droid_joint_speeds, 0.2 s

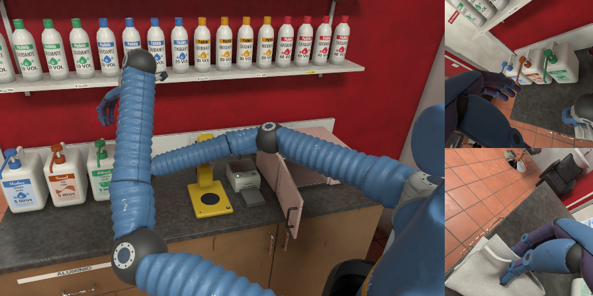R joints 88 22 -108 60 107 -42 -17, 943 -90 929, -5 -7 -100, 65 76 -9, 6, tips 14 25 144, 23 45 143, 6 47 143, -11 42 138. L joints 85 3 -45 71 34 -105 42, 874 -69 1376, 0 0 -100, -100 0 0, 116, tips 15 27 139, 23 -111 142, 6 -111 142, -10 -112 137. Torso joints 475. Camera 176 569 1821, 42 -76 -50, -87 -49 3

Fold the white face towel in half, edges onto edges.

[0.00, 0.36, 0.07, 0.48, -0.13, 0.37, 0.08, 1.00, 0.000, 0.000, 0.000, 0.000, 0.000, 0.000, 0.000, 0.000, 0.000, 0.000, 0.000, 0.000, 0.00, 0.00, 0.00, 0.00, 0.00, 0.00, 0.00, 0.00, 0.000, 0.000, 0.000, 0.000, 0.000, 0.000, 0.000, 0.000, 0.000, 0.000, 0.000, 0.000, 0.000]
